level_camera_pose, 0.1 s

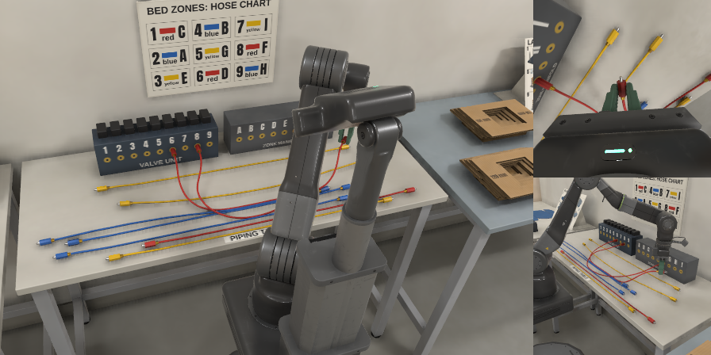R 304 905 1273, 0 100 0, 90 -1 -43, 15. Base. Camera 1006, 4 65 76, 100 -6 0
R576726568500600500590499457015 B500500500

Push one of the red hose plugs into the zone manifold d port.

R562726568500600500597500475000
